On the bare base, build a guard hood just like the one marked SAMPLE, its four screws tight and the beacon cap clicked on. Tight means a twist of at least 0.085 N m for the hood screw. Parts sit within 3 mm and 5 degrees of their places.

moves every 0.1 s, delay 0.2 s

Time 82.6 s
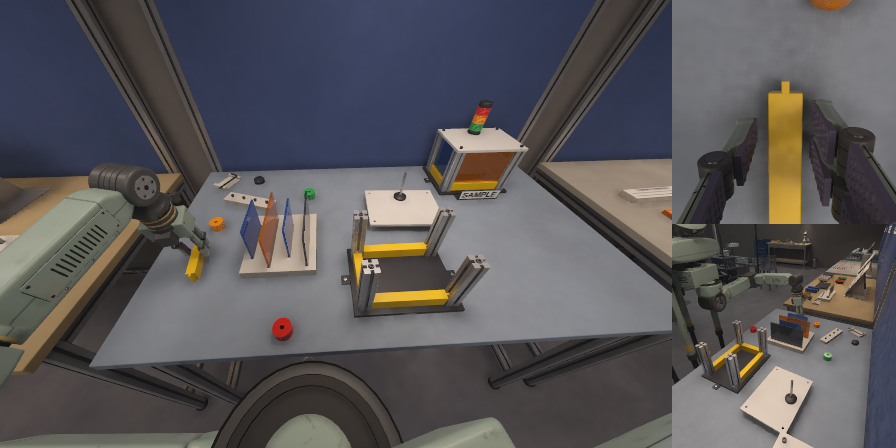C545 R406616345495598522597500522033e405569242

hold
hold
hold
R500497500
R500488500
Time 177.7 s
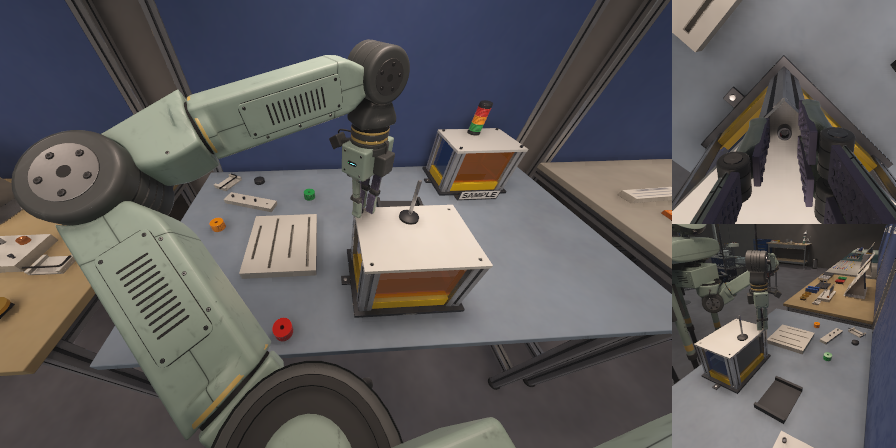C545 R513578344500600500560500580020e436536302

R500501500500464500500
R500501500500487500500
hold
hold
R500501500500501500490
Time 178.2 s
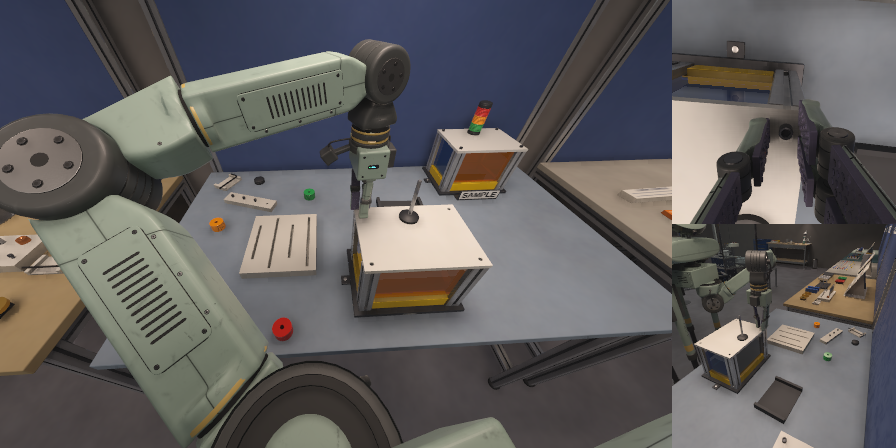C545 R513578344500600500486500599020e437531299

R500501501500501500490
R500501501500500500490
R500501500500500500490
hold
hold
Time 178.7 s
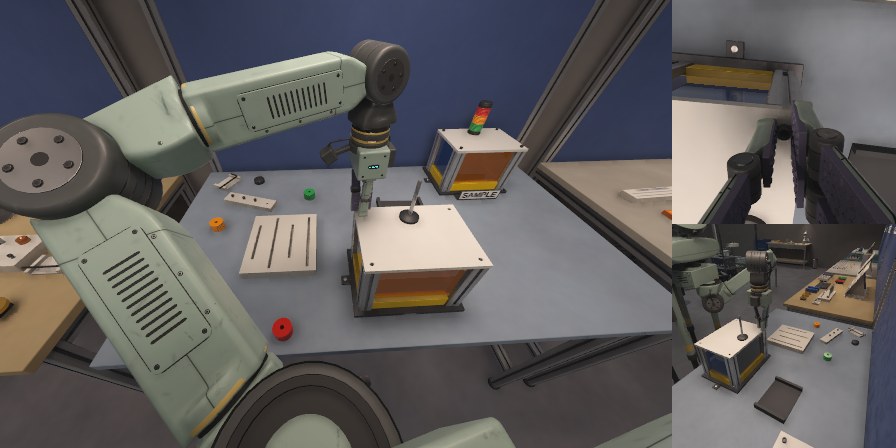C545 R513578344500600500485500599008e437531299

R501500500500505500500
R500500501500525500500e497516510
R500501501500547500500
R500501501500559500500
R500501501500561499500
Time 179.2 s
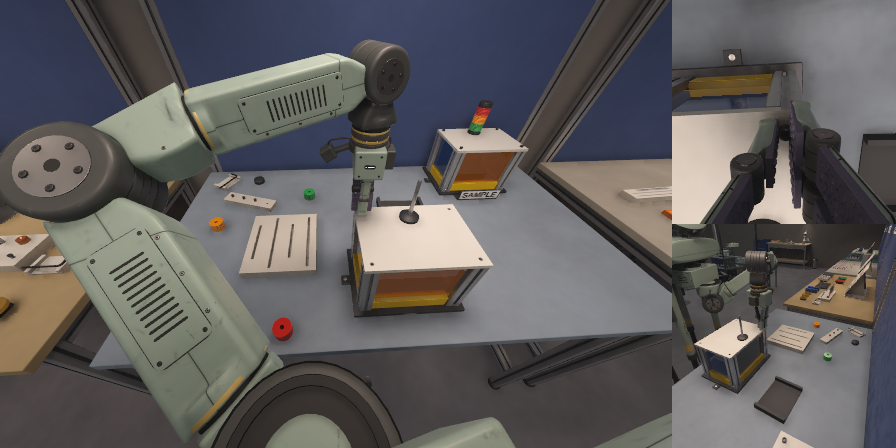C545 R513578344500600500510500599007e436534300

R500500501500563499500
R500500501500562500500e500515509
R500501501501561500500e500501501
R501501501500562500500e499496497
R501501501500562500500e500500500
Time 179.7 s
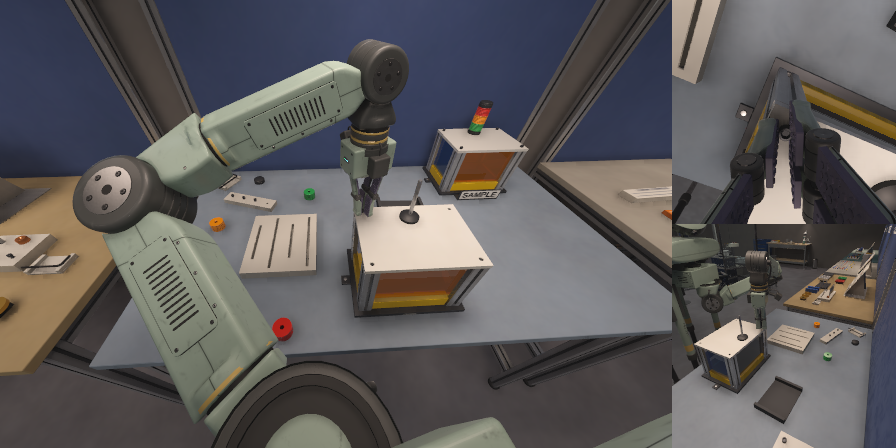C545 R513578344500600500594500535007e436546308

R501501501500561500500e500500500
R501501501500561500500e499498498
R501500501500561500500e500499499
R501500501500561500500e500501501
R501500500500560500500e500501501
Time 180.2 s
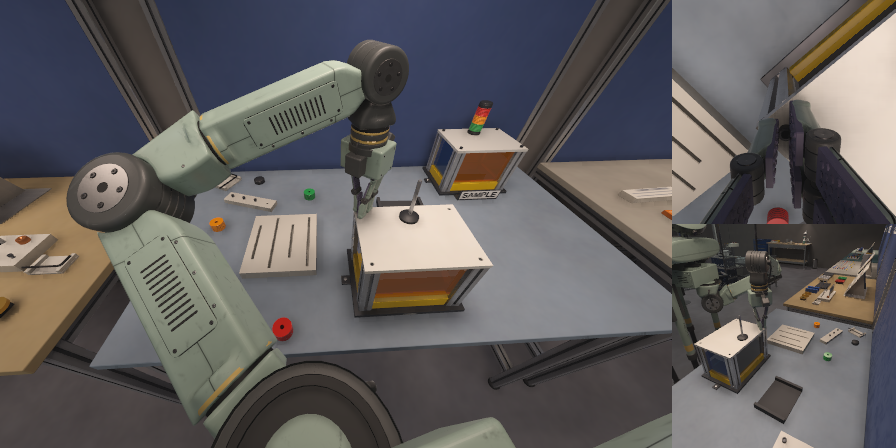C545 R513578345500600500571500430007e436545308

R501500500500561500500e500503502
R501500500500561500500e500502501
R501500500500560500500e500497498
R501500500500561500500e500498499
R501500500500561500500e501500501
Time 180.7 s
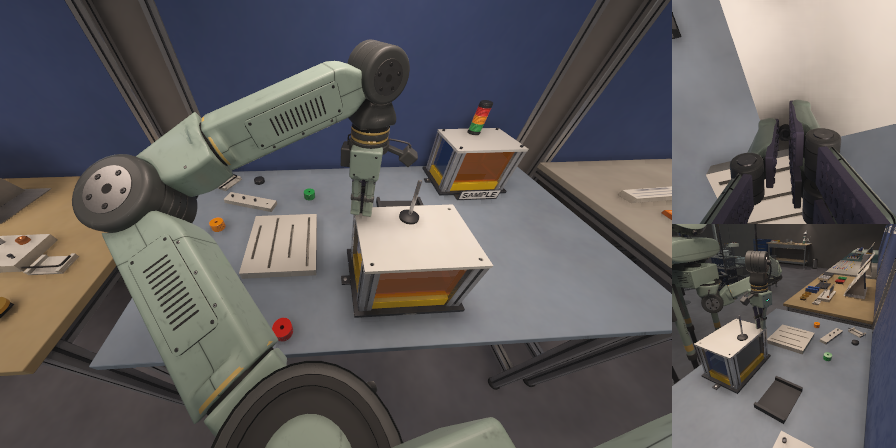C545 R514578345500600500469500405007e436546308

R501500500500561500500e500501501
R501500499500561500500e500502501
R501500499500562500500e500500500
R501500500500561500500e500496498
R501500500500561500500e500504502
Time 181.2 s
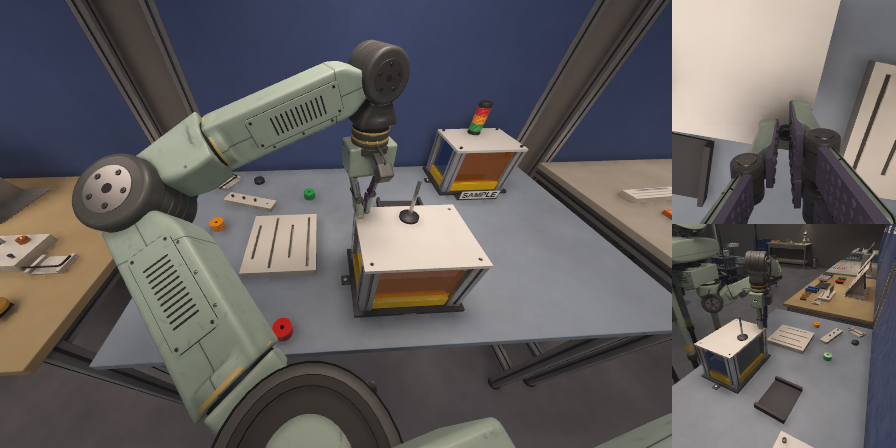C545 R514578344500600500401500487007e436546308

R500500500500560500500e500510505
R500500500500557500512e500508504
R501500500500537500500
R501500500
R500500500500502500500
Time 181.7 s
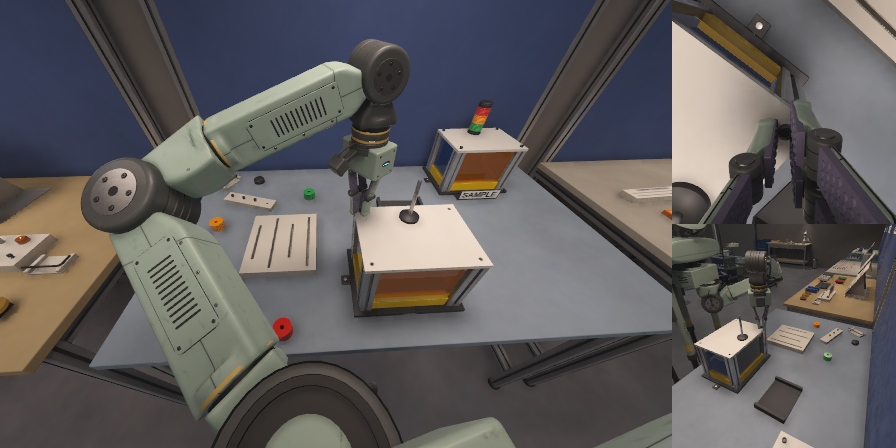C545 R514578344500600500440500580011e436548309

hold
R500501500
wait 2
R500501500500477500500
R500501501500453500500e497478486
R500501501500444500500
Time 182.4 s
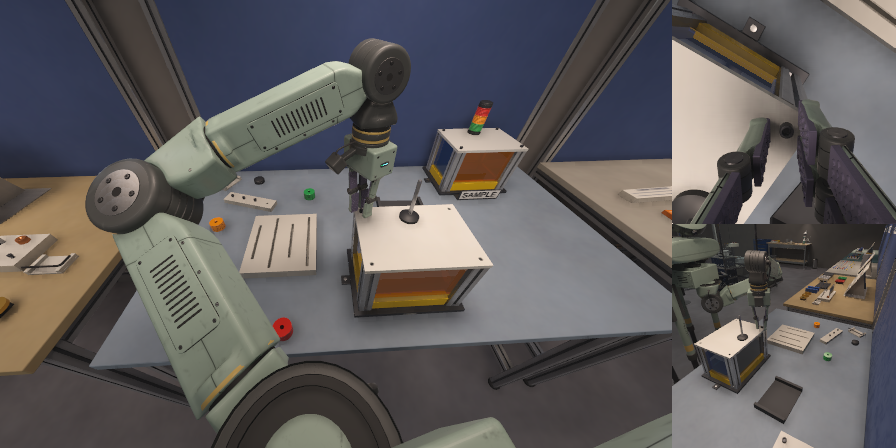C545 R514578344500600500441500581019e436548310

R500501502500442500500
R499501502500443499500e500486490
R499501502500443499500e499498497
R499501501500444500500e500498498
R499501501500443500500e500499499
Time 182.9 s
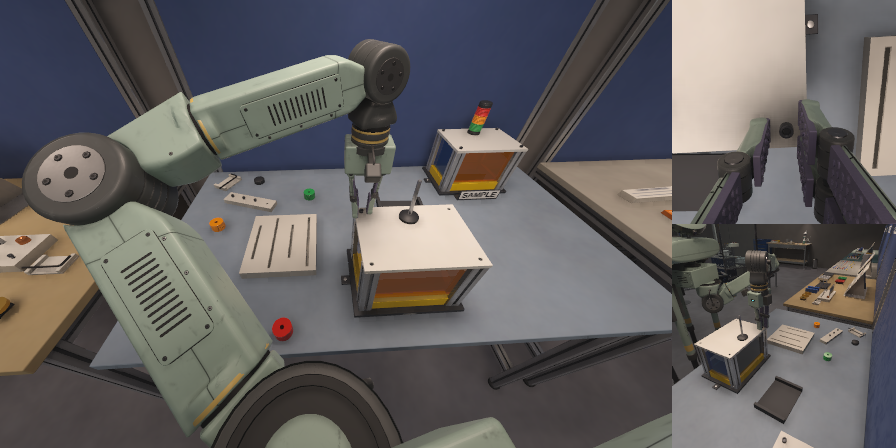C545 R514578345500600500400500491019e436537303

R499501500500443500500e498501499
R498501500500442500500e498500498
R498501499500442500500e497502499
R499501499500442500500e498504501
R500501498500442500500e498501499
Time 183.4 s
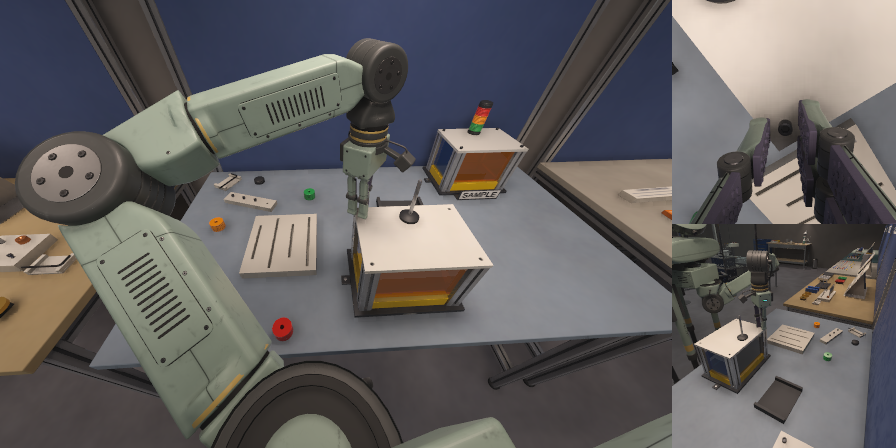C545 R513578345500600500458500409019e436537302

R500501498500443500500e499500499
R500501498501443500500e498502500
R500502498500442500500e499497497
R501501498500443500500e500497497
R502501498500443500500e500500500
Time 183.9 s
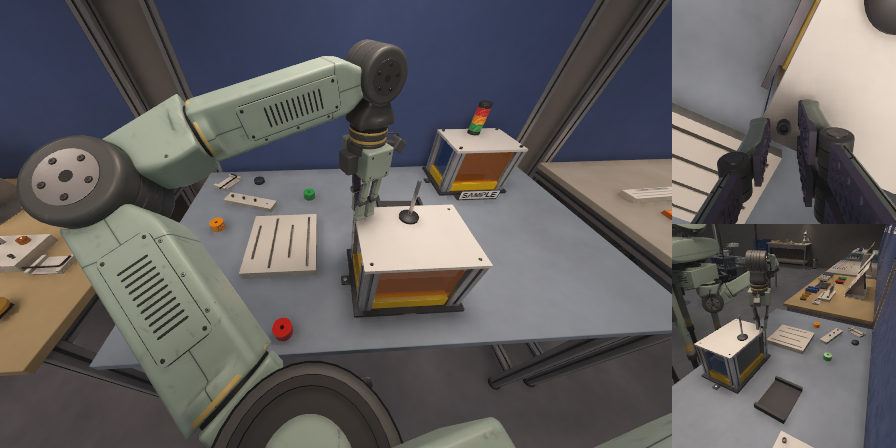C545 R513578344500600500558500419019e435538302

R502501499500443500500e500504503
R503502500500443500500e501501502
R503502500500442500500e501502503
R503502501500447500500e501501502
R502502500500466500500e501500501
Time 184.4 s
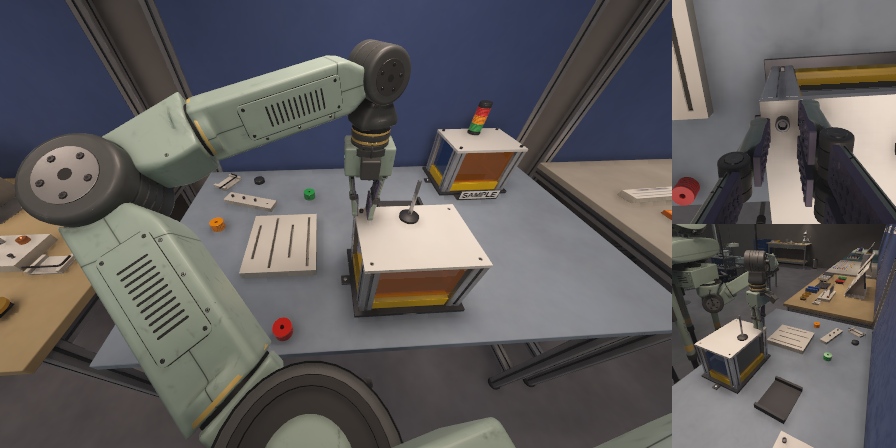C545 R514578343500600500600500510019e436537302

R501502500500487500500
hold
hold
R501502499
R501502499500500500491
R501502499500501500491
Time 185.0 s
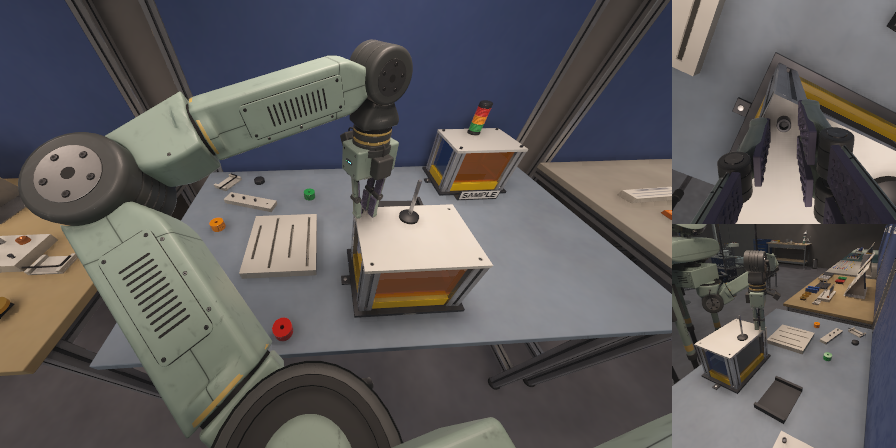C545 R514578343500600500587500549019e436537302

R500502499500501500491
R500501500500500500494
R500501500500500500495
R500501500500501500495
R500501500500504500500
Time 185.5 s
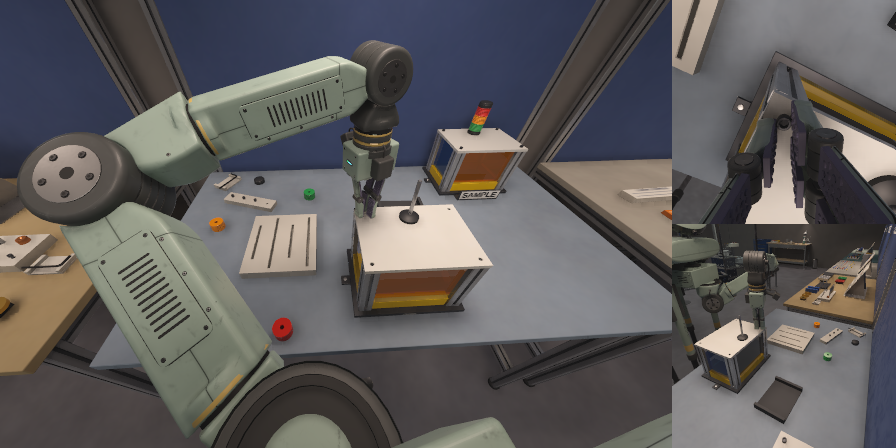C545 R514578343500600500587500549009e436537302

R499501500500523500500
R498501500500544500500
R497501501500555500500
R497501501500558500500e498516508
R497501501500558500500e498506501
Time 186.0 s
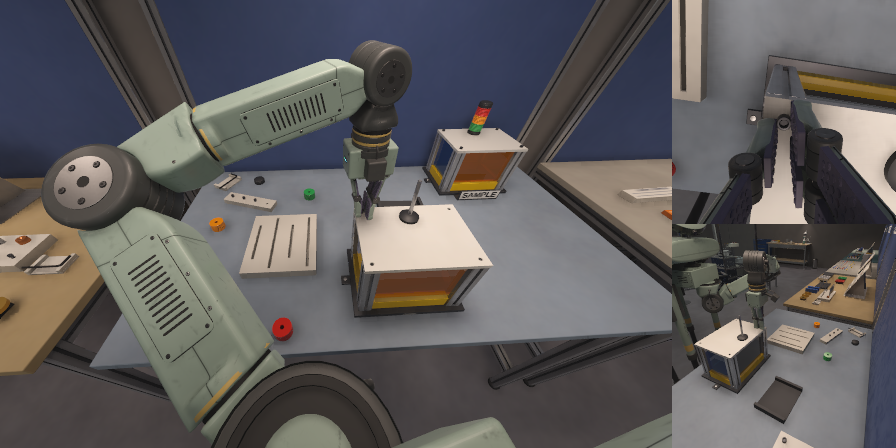C545 R514578343500600500600500510008e435541305

R498501502500557500500e499504501
R498501502500556500500e499502500
R499501502500556500500e499497498
R500501503500558500500e500500500
R500501503500557500500e501500500
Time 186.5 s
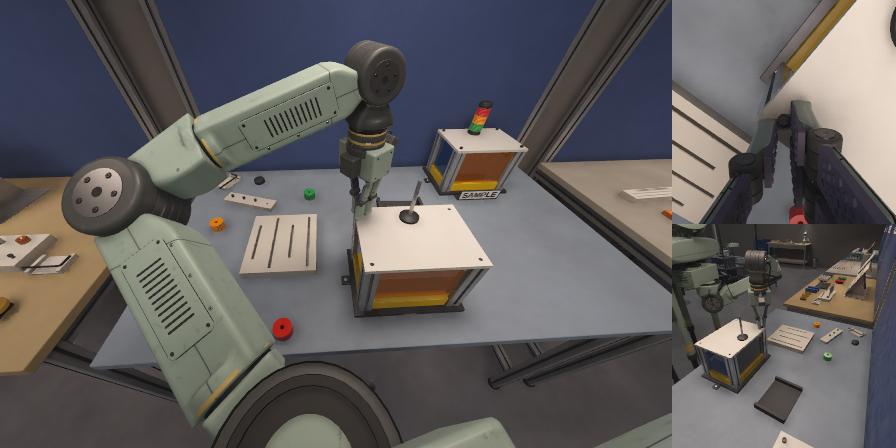C545 R512578343500600500560500420008e435546307

R501501503500556500500e501502502
R502501503500556500500e501501502
R503501502500558500500e502499502
R503500502500558500500e503502504
R504500501500558500500e502500502
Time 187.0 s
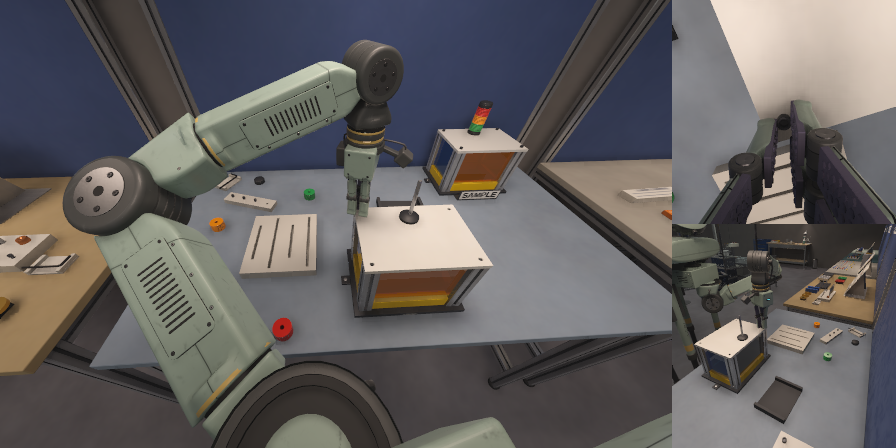C545 R512578345500600500463500407008e435546307

R504500500500557500500e503501503
R504500499500557500500e502500502
R504500499500558500500e502498501
R504500498499557500500e503501503
R504500497499553500514e502498501
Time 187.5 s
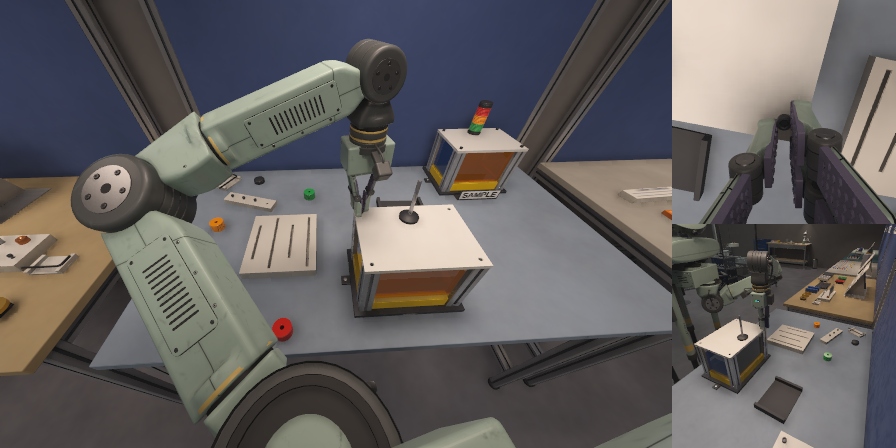C545 R513578346500600501401500485009e436546308

R503500496499535500510e500496498
R501500496500514500500e499497497
hold
hold
hold
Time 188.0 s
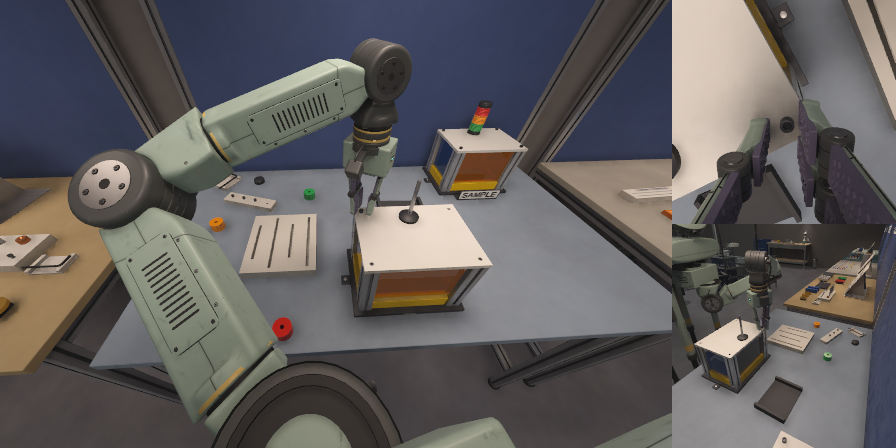C545 R514578345500600501410500544019e437544308

R500501501
R499501502500500500481
hold
hold
hold
hold
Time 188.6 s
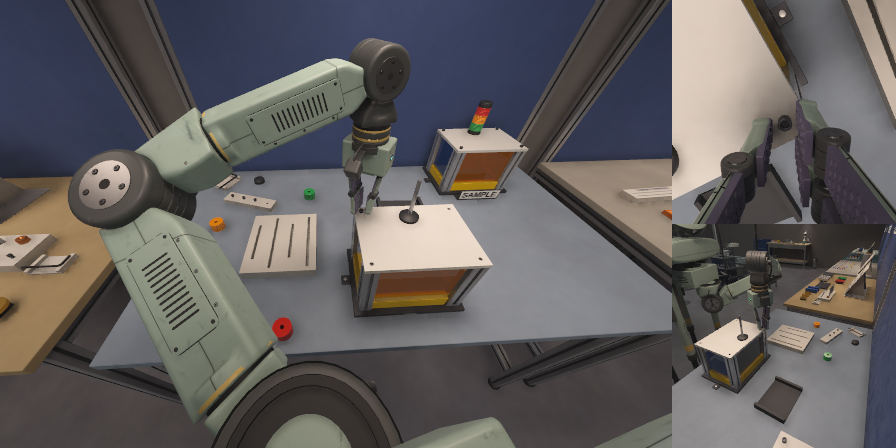C545 R514578346500600500410500545012e437544308

hold
R500500500500503500500
R501500500500517500500
R502500499500533500500
R502500499500542500500
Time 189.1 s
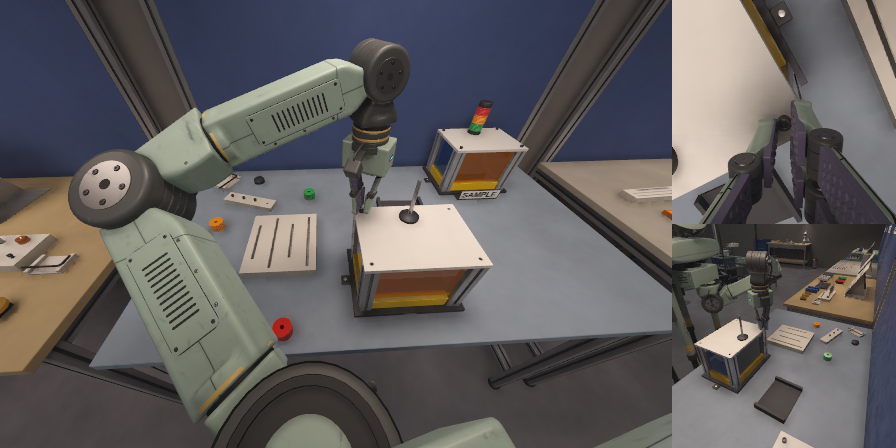C545 R514578346500600500411500545009e437544308

R502500498500540500514e502509506
R501501499500525500510
hold
hold
R500501500
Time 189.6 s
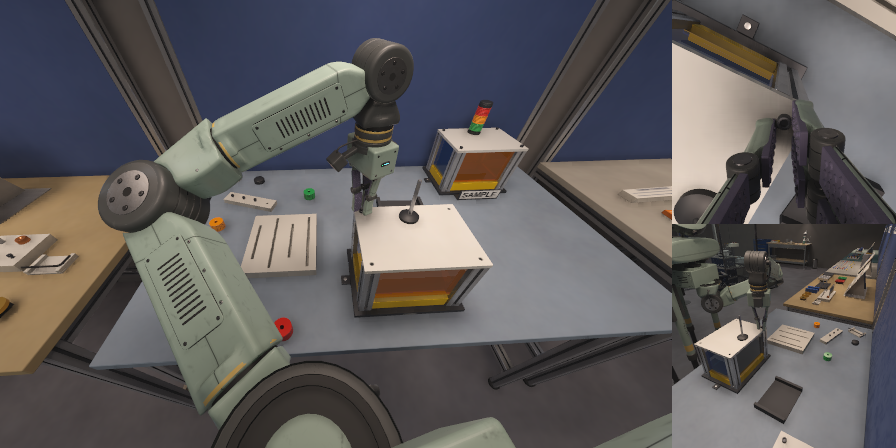C545 R515578345500600501452499588013e438550312

hold
hold
R493492503500494500504
R483484509500485500500
R469485519500473500500e489486483
R457491528500462500500e485487479
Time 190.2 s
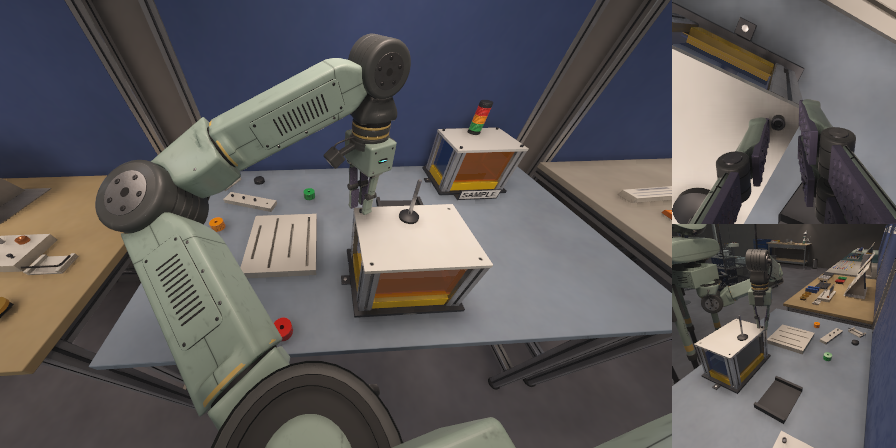C545 R513576346500600500449500586022e437549311

R451494533500457500500e486490480
R451495535500456500500e490492484
R450496535500455500500e494491487
R449499534501454500500
R450505534501455501500
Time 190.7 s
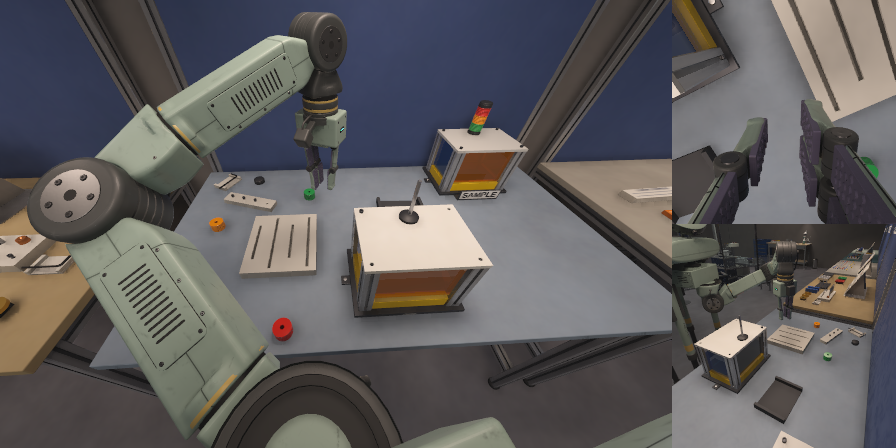C545 R490571362500600500405501531023e432544302

R451511534501456501500
R452520534500456501500
R455527530500459500500
R459532528501460500500
R460534526501461501500
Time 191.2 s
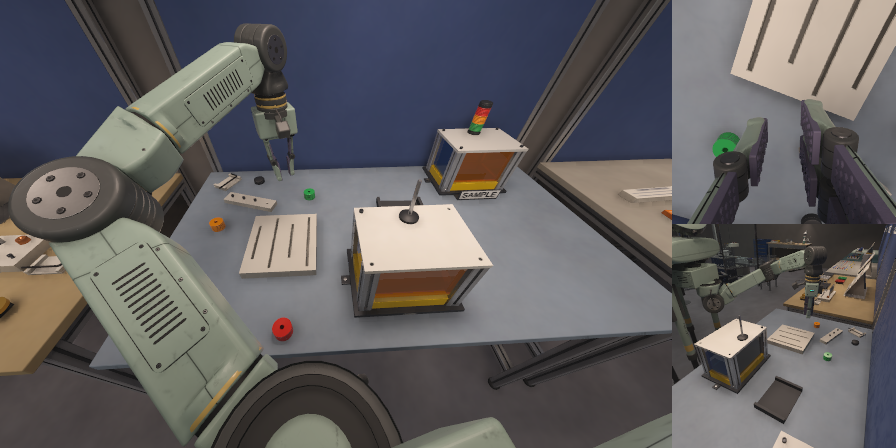C545 R463577380501600499413500451023e430543300

R460534527501461501500
R459535528501461501500
R459535528501462501500
R462535527501464501500
R471533521501473501500
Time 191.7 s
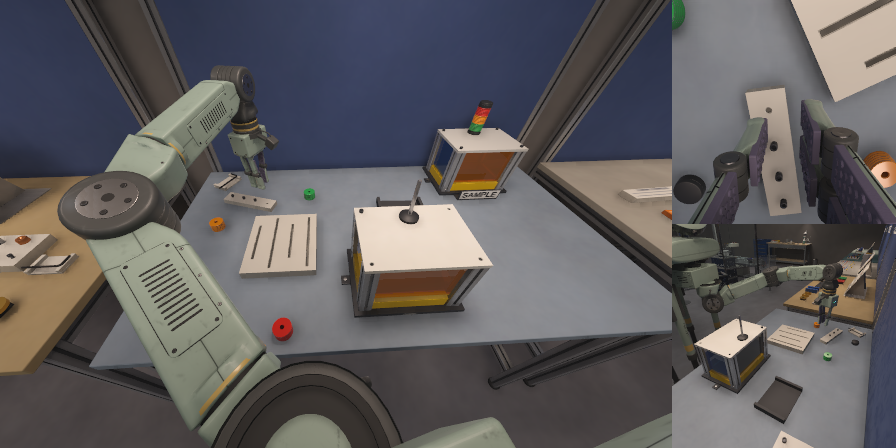C545 R441595394501600500466500406023e431550305

R483530514501484501500
R492519507501493501500
hold
hold
R501500501500500500500
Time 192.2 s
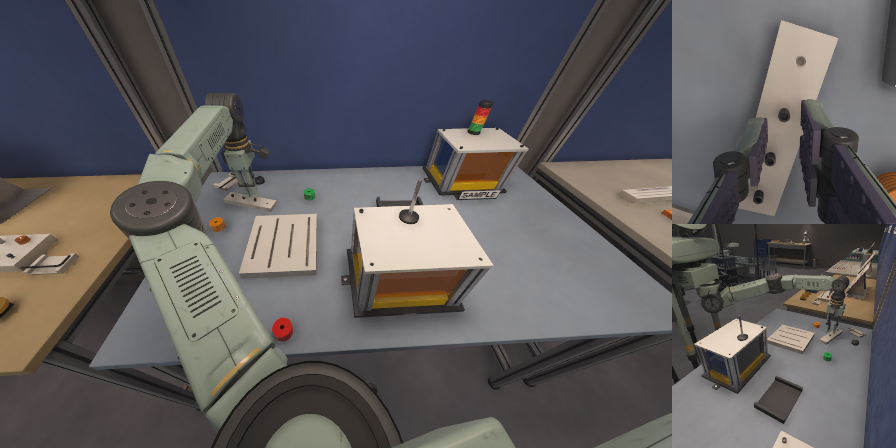C545 R430608401500600500501500400023e434558312

hold
hold
R501514500
R500525500
R499521500
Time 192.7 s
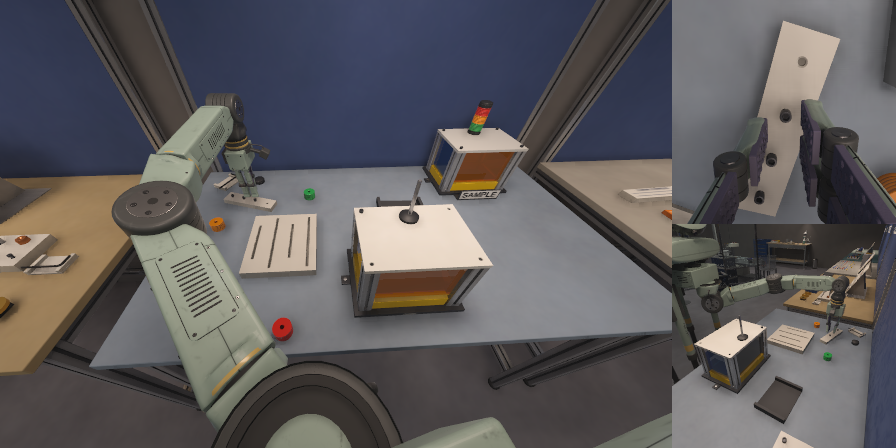C545 R430608402500600500501500400023e435559312

R499509500
hold
hold
R500500500500500500485
hold
hold
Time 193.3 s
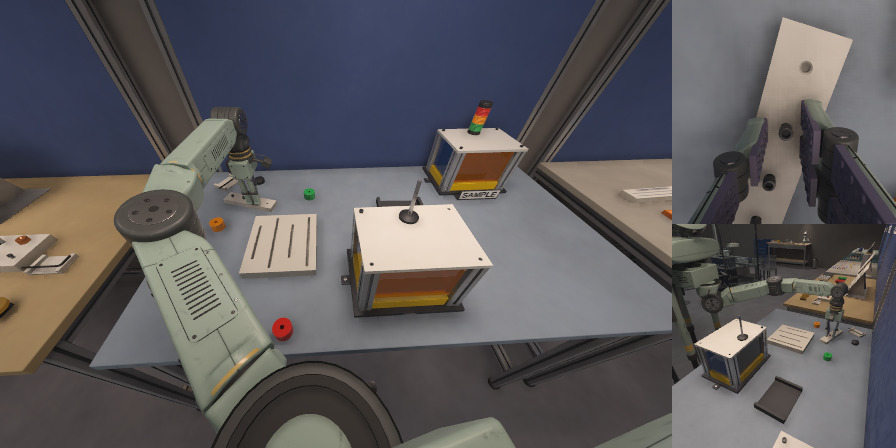C545 R430616402500600500501500400023e433562311

hold
hold
R500500500500500500497
hold
hold
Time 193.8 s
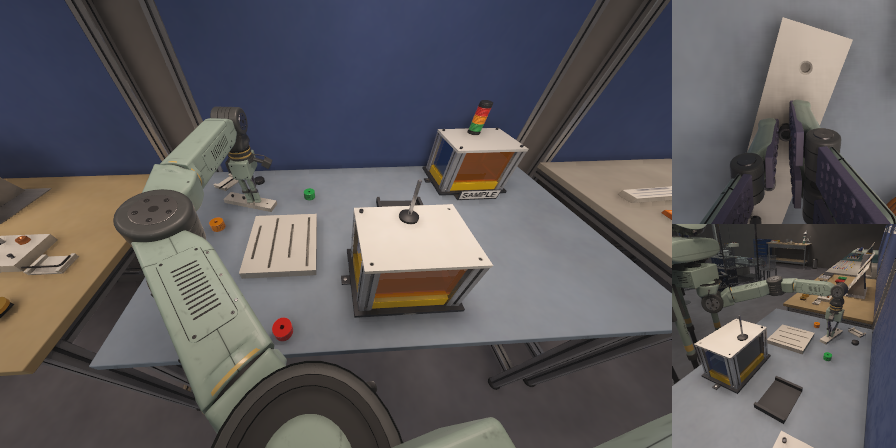C545 R430616402500600500501500400007e433562311

R500499500
R501493500
R501486500
R501481500
R501482500
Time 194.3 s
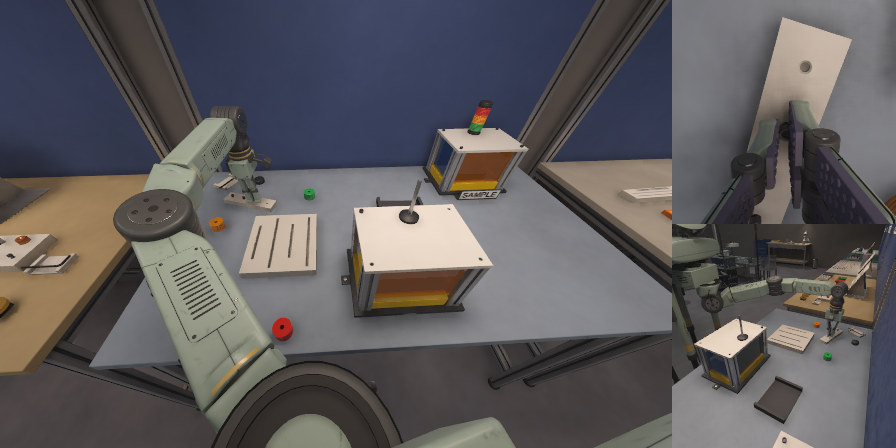C545 R430615401500600500501500400006e433562311

R500489500
hold
hold
hold
R511494489500489500500
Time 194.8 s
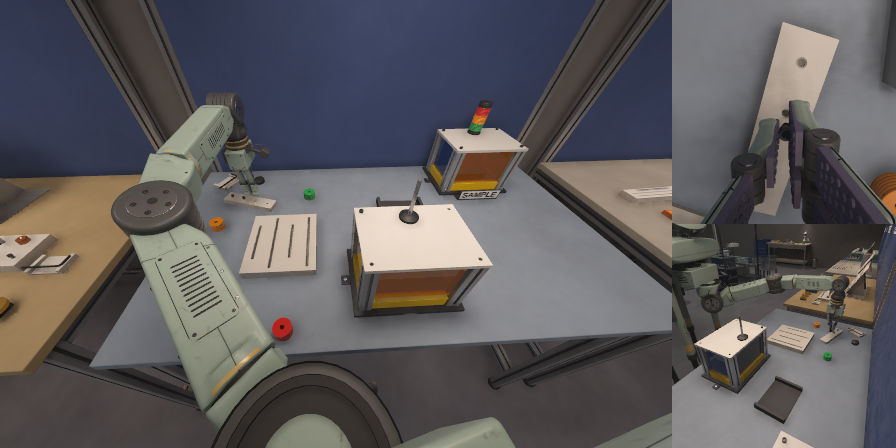C545 R430608402500600500501500400006e435558312

R522487476500478500500
R531480465500468500500
R537476459500462500500
R539476457500461499500
R541476455499460499500e491469468
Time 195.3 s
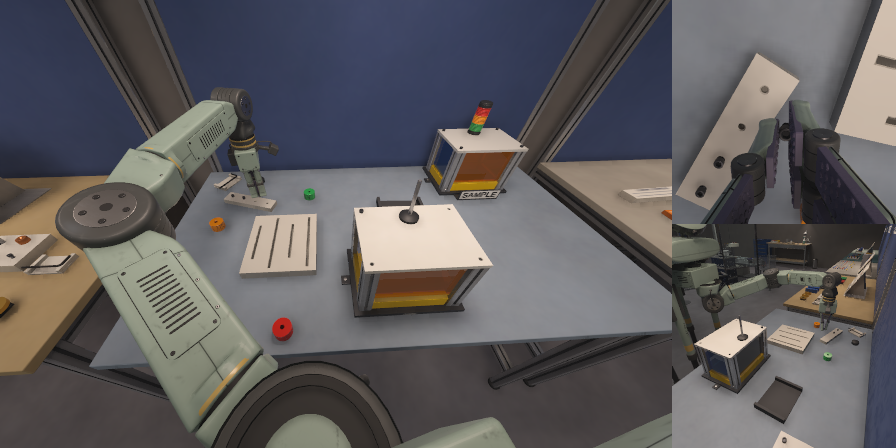C545 R439603393500600501529501404006e428554304

R541476454499459499500e493477473
R540476455499459499500e493486477
R538478457499459499500e493494482
R539479457499459499500e495495486
R541480455499459499500e497493487
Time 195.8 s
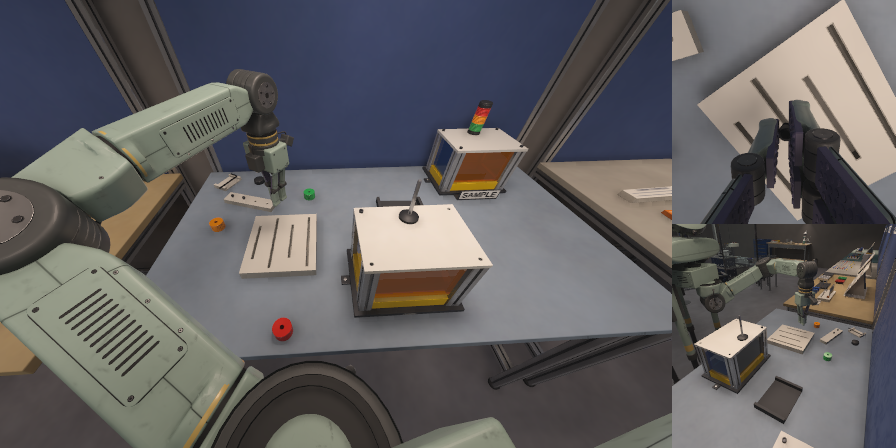C545 R461590368499600501589501454006e423542288

R541481454499459499500e498493489
R541483453499458499500e500492490
R541486453499458499500e501493493
R541488454499459499500e503494499
R542489455499458499500e505494505
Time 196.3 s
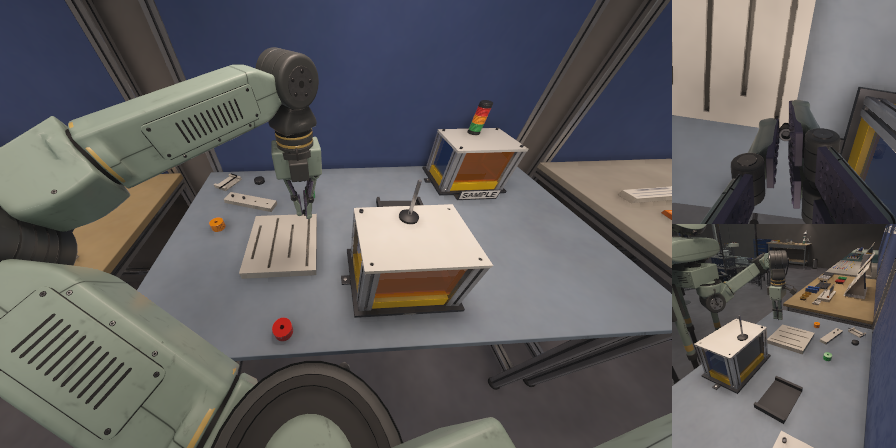C545 R483580344499600501596501528006e421537280

R541490457499458499500e507495509
R540490457499459499500e509497514
R539490457499461499500e512494516
R538490459499463499500e515481505
R528497469499473499500e513479497
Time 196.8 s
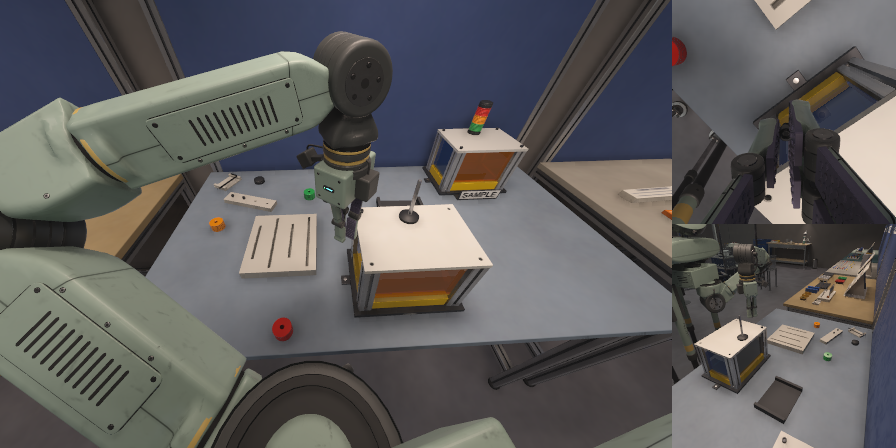C545 R505574320499600501551499586006e424534283

R516505483499485499500e507492501
R507506493499493499500e502501505
R503503498
hold
R500500500499500499500
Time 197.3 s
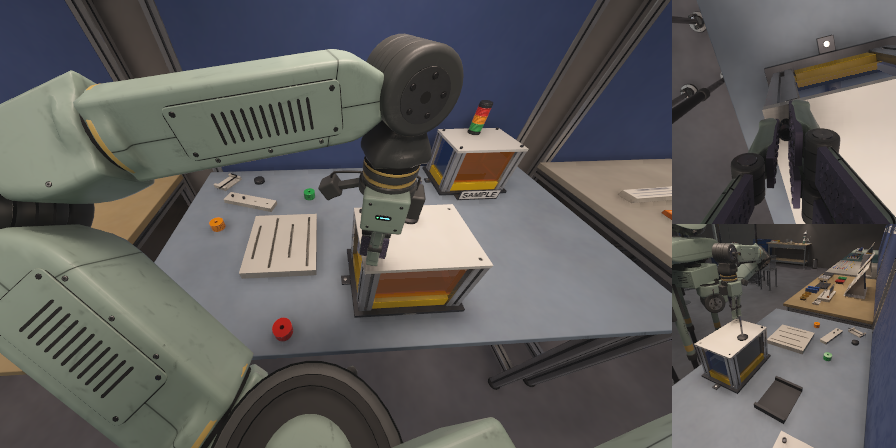C545 R515574309499600501518500598006e429528284

hold
hold
R500503500
R500507500
R500509501
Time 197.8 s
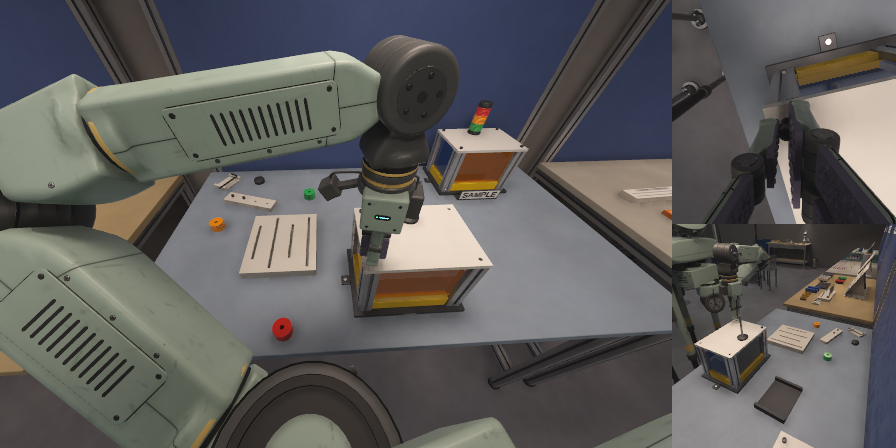C545 R515574309500600500518500598006e429529285

R501508501
hold
R500502500
hold
hold
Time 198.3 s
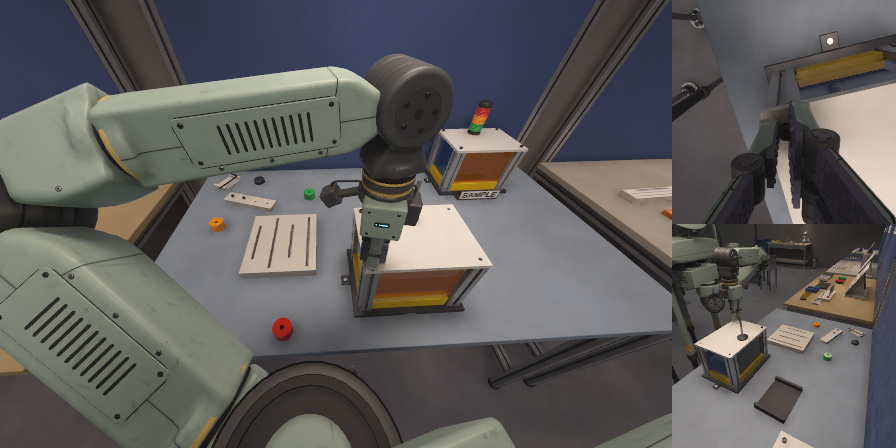C545 R515578309500600500518500598006e429529285

R499501500500525500500
R499501501500550500500e498534534
R499501501500560500500
R499502501500560500500
R499502501500563500500e505527524
R499502501500562500500e501511508
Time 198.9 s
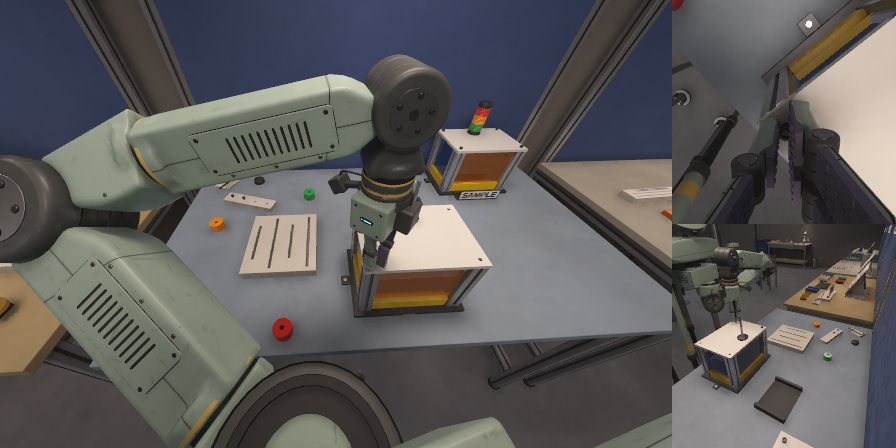C545 R515578309500600500568500574006e429540296

R499502501501561500500e499500498
R499502501500562500500e499500499
R500502501500562500500e499500499
R500503501500562500500e500503502
R500503501500562500500e499501500
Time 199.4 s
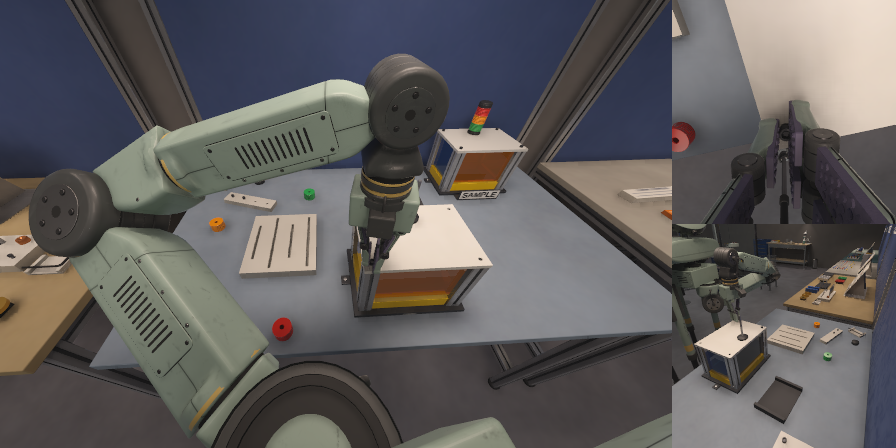C545 R515578310500600500596500471006e430546301

R500503501500561500500e499497497
R500503500501561500500e499500499
R500503500501561500500e499501500
R500503500500562500500e500502501
R500503500500561500500e500500499
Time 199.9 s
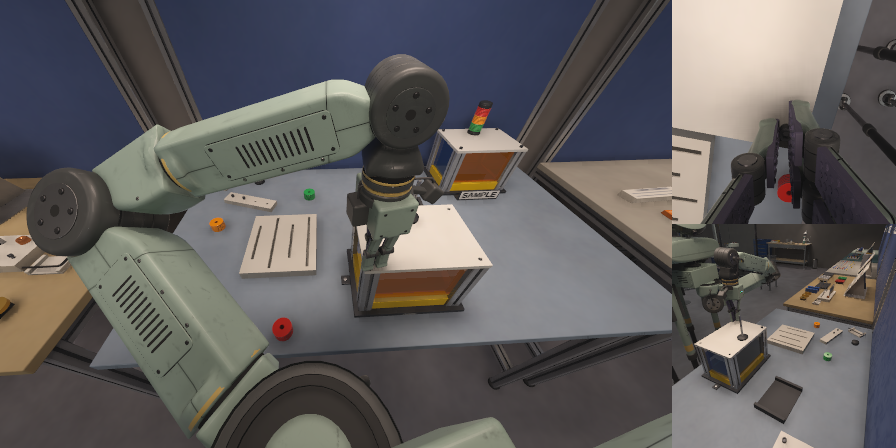C545 R515578310500600500515500401006e430546301

R500503500500562500500e500502501
R500502500500562500500e500500500
R500503500500561500500e501502502
R499503500501561500500e501501500
R499502500501562500500e501502501
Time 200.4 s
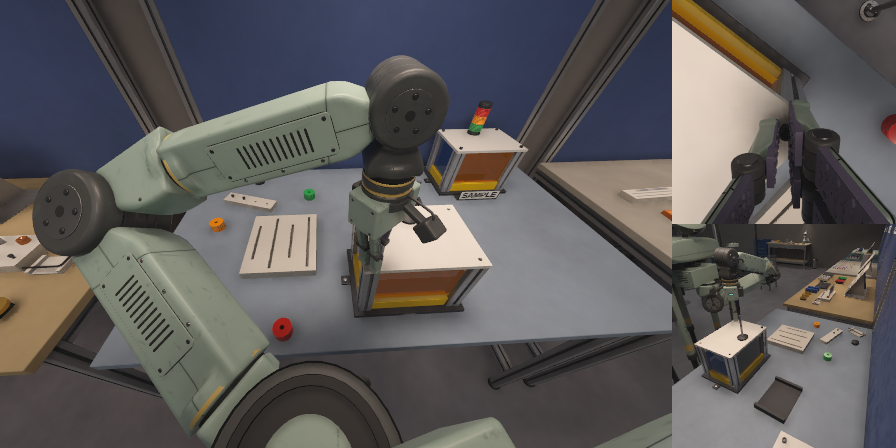C545 R516578310501600500417501444006e430546302

R499502500501562500500e500500499
R499502500500562500500e500502501
R499502500500561500500e502505504
R499502501501561500500e504509508
R499502501501557500513
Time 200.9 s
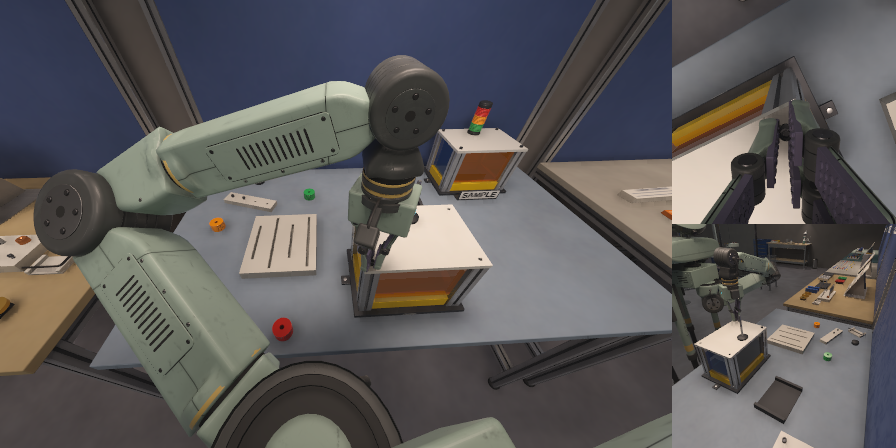C545 R516578309501600499414501551006e430547302

R499502501501536500500e506518515
R500501501500514500500
R500501500
hold
hold
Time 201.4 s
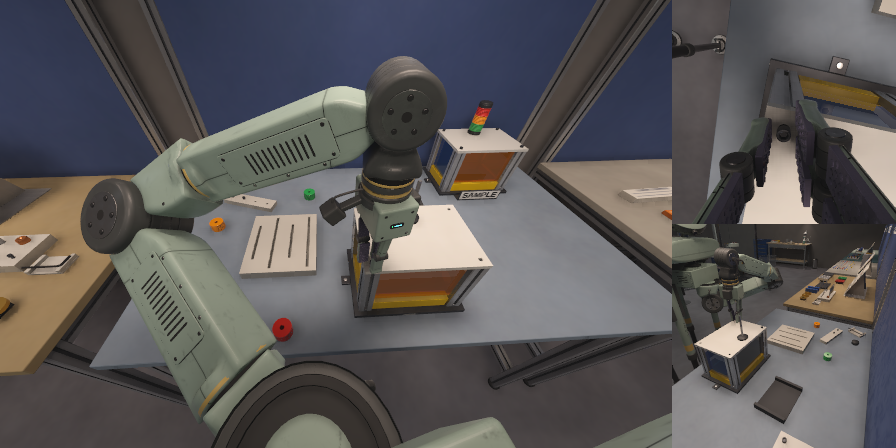C545 R515578309501600500473500596019e432553307

R500501500500475500500
R500501500500450500500e490466470
R500501499500439500500
R500501499500438500500
R500501500500438500500e497474475
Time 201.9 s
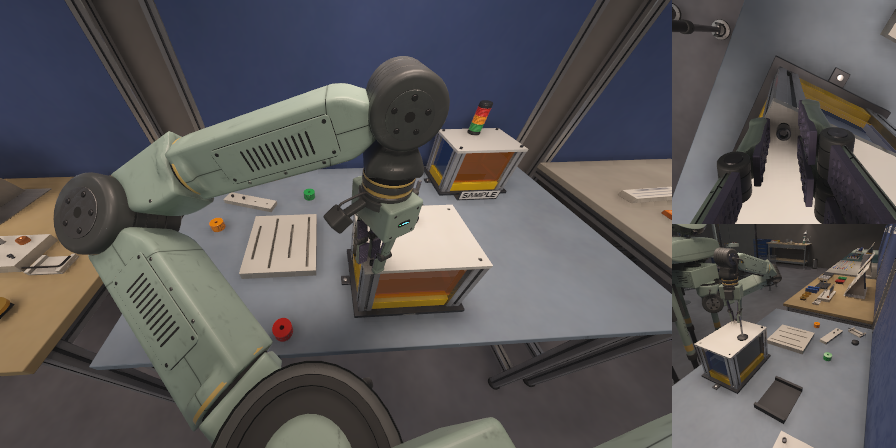C545 R515578310500600500443500582019e430546302

R500501501499438500500e499492491
R500501501500440499500e499500498
R500501502500439499500e499501500
R500501501500439500500e500502503
R501501500500438500500e501500501
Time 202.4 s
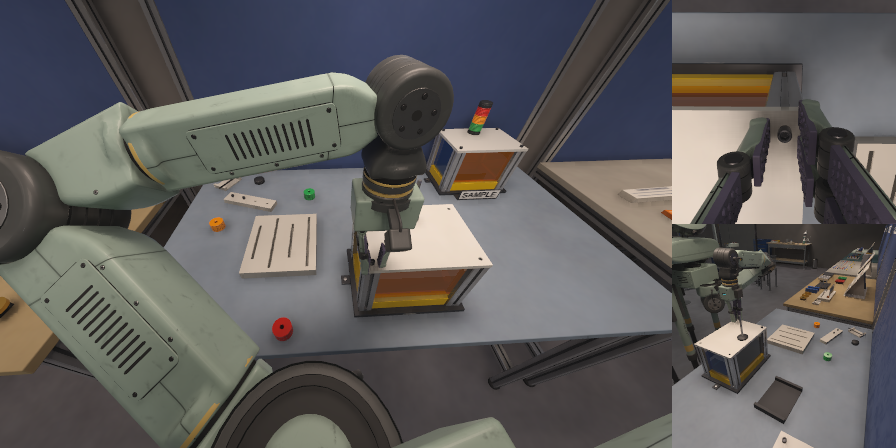C545 R515578309500600500401500483019e429535292

R500501500500438500500e500501500
R500501500500439500500e499499497
R500501500500439500500e500500499
R500500500500438500500e500502502
R500500500500438500500e499500500
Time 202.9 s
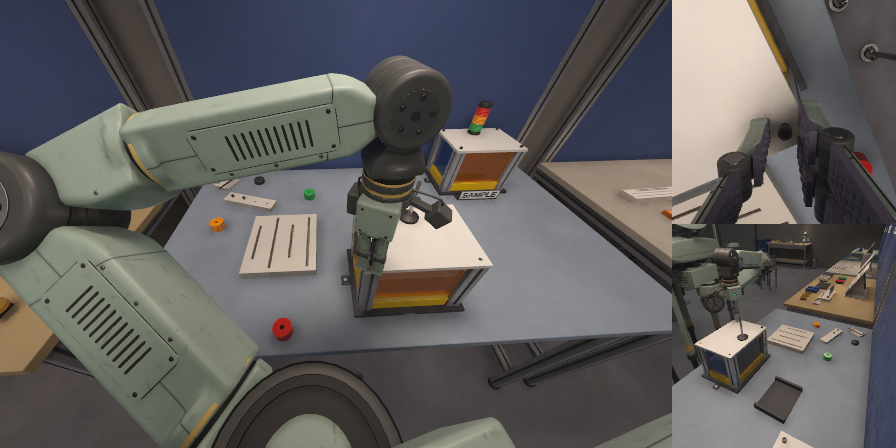C545 R515578310500600500472500404019e429535292

R500501500500438500500e499500500
R500501499500440500500e499498498
R500501500500440500500e499500499
R499501500500439500500e500502501
R499501499500439500500e499501499
